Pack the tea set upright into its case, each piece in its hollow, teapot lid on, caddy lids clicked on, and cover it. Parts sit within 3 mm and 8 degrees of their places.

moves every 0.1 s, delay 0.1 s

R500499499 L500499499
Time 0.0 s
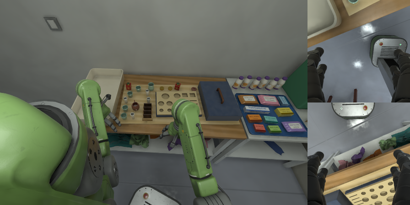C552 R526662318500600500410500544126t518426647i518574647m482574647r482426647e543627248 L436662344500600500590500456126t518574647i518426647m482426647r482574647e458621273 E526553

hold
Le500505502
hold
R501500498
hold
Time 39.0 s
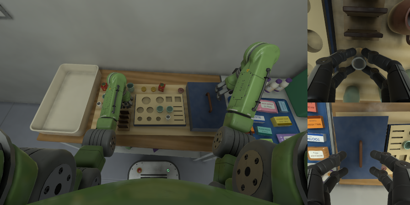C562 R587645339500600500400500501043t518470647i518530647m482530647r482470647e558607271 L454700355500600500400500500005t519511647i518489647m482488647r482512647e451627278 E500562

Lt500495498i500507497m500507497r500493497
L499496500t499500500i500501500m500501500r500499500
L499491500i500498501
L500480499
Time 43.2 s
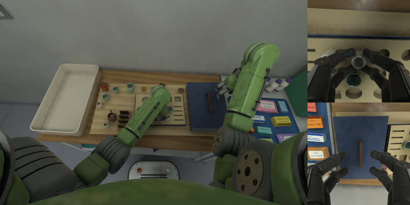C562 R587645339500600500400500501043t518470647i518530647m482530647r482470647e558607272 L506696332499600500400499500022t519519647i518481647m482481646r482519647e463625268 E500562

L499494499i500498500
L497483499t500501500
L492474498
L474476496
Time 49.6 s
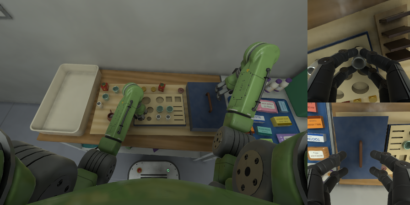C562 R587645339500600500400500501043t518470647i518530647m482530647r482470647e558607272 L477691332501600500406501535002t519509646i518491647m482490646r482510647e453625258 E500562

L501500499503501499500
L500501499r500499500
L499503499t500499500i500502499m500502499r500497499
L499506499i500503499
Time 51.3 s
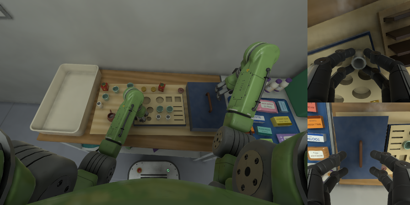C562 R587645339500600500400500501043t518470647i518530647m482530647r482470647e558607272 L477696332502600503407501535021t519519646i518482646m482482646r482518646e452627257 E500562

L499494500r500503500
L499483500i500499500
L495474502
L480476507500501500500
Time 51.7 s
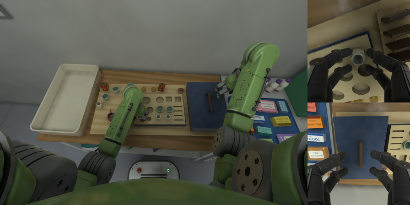C562 R587645339500600500400500501043t518470647i518530647m482530647r482470647e558607272 L476689333502600503407501536026t519521647i518479647m482479647r482521646e452626257 E500562

L464484511500504501500
L454493515500510501500
L452499517500515501500
L451501518499517501500
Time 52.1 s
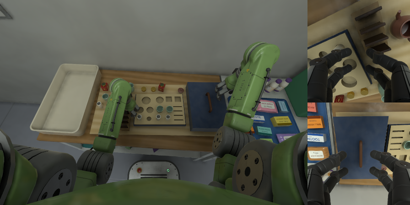C562 R587645339500600500400500501043t518470647i518530647m482530647r482470647e558607272 L459686339502600503412500547026t519521647i518479647m482479647r482521646e451625260 E500562

L451501517499518501500
L451501517500518501500
L452502517500518502500
L452501517500518502500
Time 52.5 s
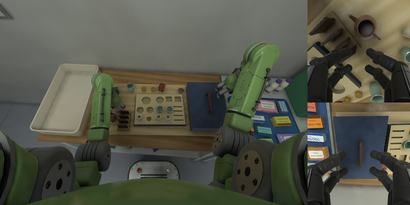C562 R587645339500600500400500501043t518470647i518530647m482530647r482470647e558607272 L439687346502600501427501568026t519521647i518479647m482479647r482521646e447626269 E500562

L452501517500518501500
L451502517500518501500
L451502517500516502500
L458501514501510502500
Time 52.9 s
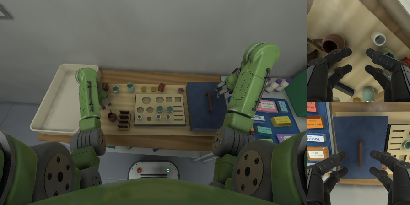C562 R587645339500600500400500501043t518470647i518530647m482530647r482470647e559607271 L417688354501600499448501585026t519521647i518479647m482479647r482521646e440624279 E500562

L468500511501505501500
L483500506
L494499501
L500499499
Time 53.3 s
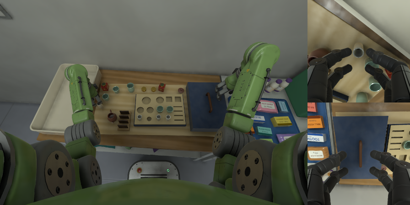C562 R587645339500600500400500501043t518470647i518530647m482530647r482470647e559607271 L411688356501600500450501587026t519521647i518479647m482479647r482521646e437623284 E500562

hold
L501501499
L500513499
L500525499500501500500
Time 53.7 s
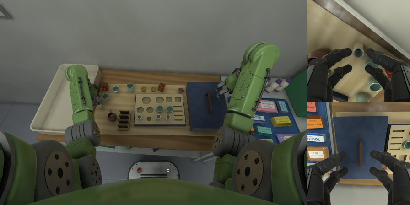C562 R587645339500600500400500501043t518470647i518530647m482530647r482470647e559607272 L410692356500600500450500587026t519521647i518479647m482479647r482521646e436624284 E500562

L499528498
L500522499
L500513498
hold
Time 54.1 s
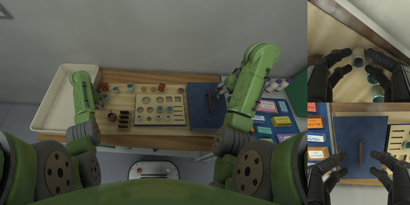C562 R587645339500600500400500501043t518470647i518530647m482530647r482470647e559607271 L410700356501600499451501587026t519521647i518479647m482479647r482521646e436626284 E500562

hold
hold
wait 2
Lt500494500i500505500m500505500r500495500
hold
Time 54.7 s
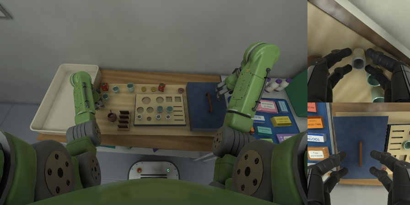C562 R587645339500600500400500501043t518470647i518530647m482530647r482470647e559607271 L410700356500600500451500587026t519521647i518479647m482479647r482521646e436626284 E500562

Lt500494500i500505500m500505500
Lt500494500i500505500m500505500r500495500
Lt500495500i500505500m500505500r500495500
Li500505500m500505500r500495500
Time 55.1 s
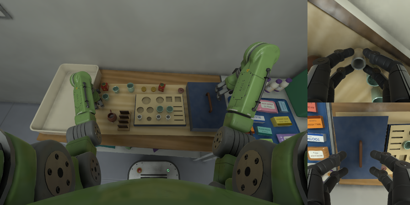C562 R587645339500600500400500501043t518470647i518530647m482530647r482470647e559607271 L410700356500600500451500587012t519513647i518485647m482485647r482515647e436626284 E500562

Li500501500m500501500r500499500
Lt500495498i500506498m500506498r500494498
L500498499t500499500i500502500m500502500r500498500
L500495499t500499500i500501500m500501500r500499500
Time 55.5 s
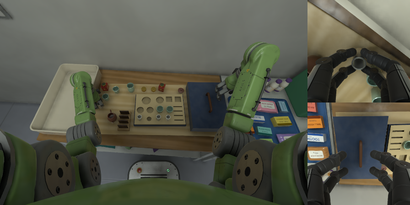C562 R587645339500600500400500501043t518470647i518530647m482530647r482470647e559607271 L410700356500600500451500587002t519508646i518490646m482490646r482510646e436626284 E500562

L500485500t500497499i500504498m500505498r500496498
L501471500i500504498m500505498r500496498
L506461498t500497499i500503499r500497499e503495497
L515459494i500501500m500502499
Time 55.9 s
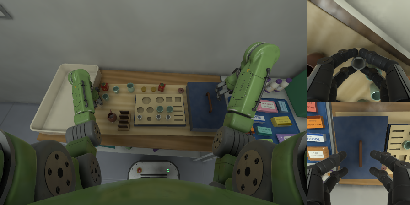C562 R587645339500600500400500501043t518470647i518530647m482530647r482470647e559607271 L411692356500600500451500587000t519507646i518492645m482491646r482509645e437624283 E500562

L528467490t500499500m500501500r500499500
L542482486t499500500i500500501
L552494483i500499500r500500501
L555499482i500499500m500501500
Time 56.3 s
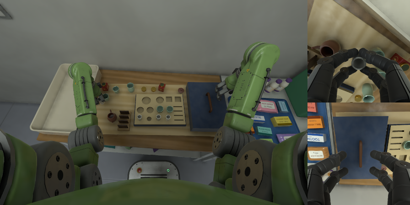C562 R587645339500600500400500501043t518470647i518530647m482530647r482470647e559607272 L424681352500600501451499587000t519507646i518491646m482490646r482510646e444624275 E500562

L556500483
L556500483
L555500483m500500499
L555501482
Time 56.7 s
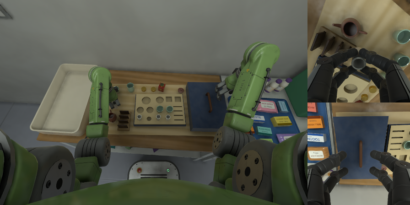C562 R587645339500600500400500501043t518470647i518530647m482530647r482470647e558607272 L447680345499600501451499587001t518508646i518490646m482490647r482510647e450625267 E500562

L556500482t500501500r500500499
L557500482m500501500
L556500482m500501500
L556500482t500499500
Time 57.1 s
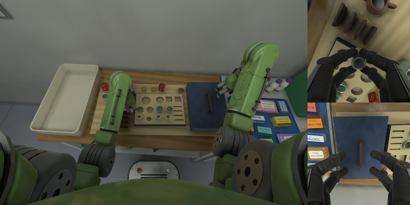C562 R587645339500600500400500501043t518470647i518530647m482530647r482470647e558607272 L470680339499600501451499587002t518509646i518490646m482490646r482510646e454624263 E500562

L551506483t500498500i500502500m500502500r500499500
L543515486t500497499m500503499r500498499
L529522489t500498499r500498500
L513524494t500499500i500501500r500499500
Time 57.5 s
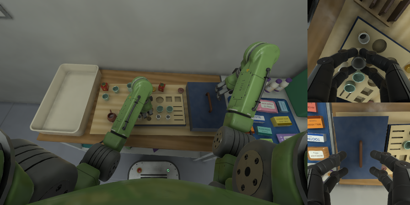C562 R587645339500600500400500501043t518470647i518530647m482530647r482470647e558607272 L490684333499600500451500587000t519507646i518491646m482490646r482510646e457625263 E500562

L503519498i500499500m500501500
hold
Lt500500499r500500499
Lm500501500
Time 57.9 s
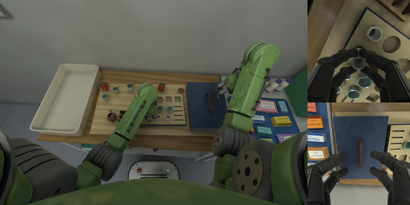C562 R587645339500600500400500501043t518470647i518530647m482530647r482470647e558607272 L492691332500600500451500587001t519507647i518490646m482490647r482510646e457626263 E500562

L500500499
Lr500500501
L499502499
L499504499t500499500i500501500m500502499r500498500
